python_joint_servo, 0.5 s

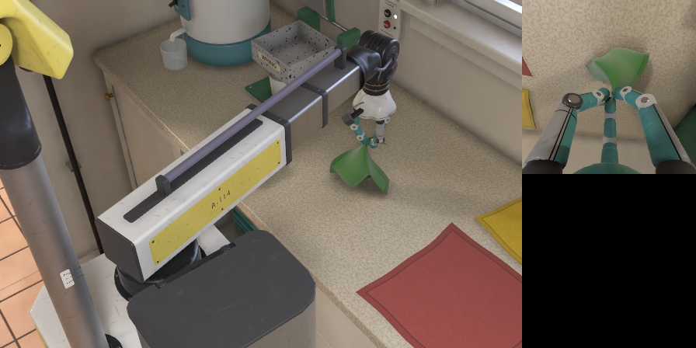R joints 76 99 99 0 -90 -55, 201 -620 1033, 0 0 -100, 93 -36 0, 5, tips 0 -8 146, 9 8 148, -9 8 147. Torso joints 799. Camera -737 270 2114, 63 -39 -67, -57 -82 -6
arm.servo_j([1.333, 0.099, 0.099, 0.002, -1.567, -0.965])
arm.gripper.move(0.005)
arm.move_thumb(0.000, -0.008, 0.146)
arm.move_index(0.009, 0.008, 0.148)
arm.move_middle(-0.009, 0.008, 0.147)
torso.move(0.799)

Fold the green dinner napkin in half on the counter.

arm.gripper.move(0.000)
arm.move_thumb(0.000, -0.002, 0.143)
arm.move_index(0.009, 0.005, 0.147)
arm.move_middle(-0.009, 0.006, 0.147)
torso.move(0.758)
